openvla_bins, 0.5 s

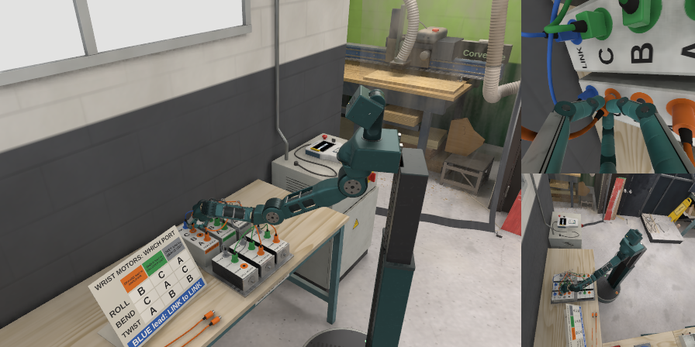R -309 243 1872, -43 63 65, 12 75 -65, 10, tips 0 -15 153, 5 3 148, -17 10 154. Base. Camera 1252, -2 -88 -48

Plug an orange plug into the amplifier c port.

128 130 130 128 128 128 1 128 128 128 128 128 128 128 128 128 128 128 128
